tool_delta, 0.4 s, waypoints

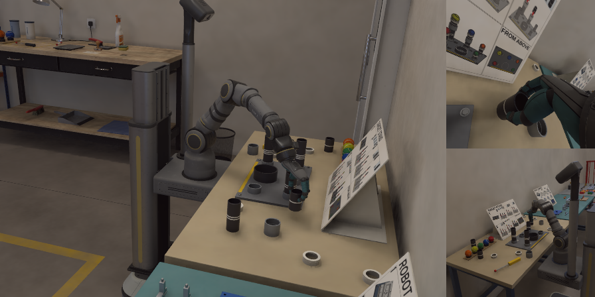R 264 621 1244, 0 100 0, 55 0 -83, 33, tips 13 16 104, 18 62 105, 4 62 105. Base. Camera 701, 2 36 93, 100 -5 0

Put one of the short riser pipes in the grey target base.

R494407455500500500485t501517496i499488497m500492498
